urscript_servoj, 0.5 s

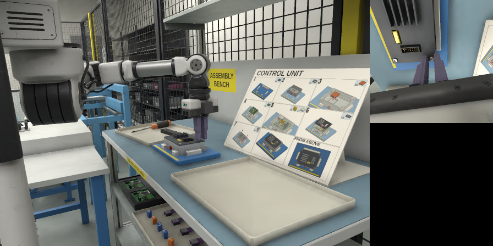R joints -60 95 85 117 83 92 41, 675 12 918, 0 0 -100, 99 -13 0, 12. Torso joints 609. Base. Camera 48 -628 1145, 65 74 -20, 75 -66 -5
servoj([-1.0526, 1.6565, 1.4831, 2.0355, 1.4527, 1.6094, 0.7124])
rq_move(227)
set_torso([0.609])
set_base([0.000, 0.000, 0.0000])

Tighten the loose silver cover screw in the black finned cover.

servoj([-1.0548, 1.7232, 1.5223, 2.0330, 1.4121, 1.5463, -0.4839])
set_base([0.000, 0.000, -0.0001])
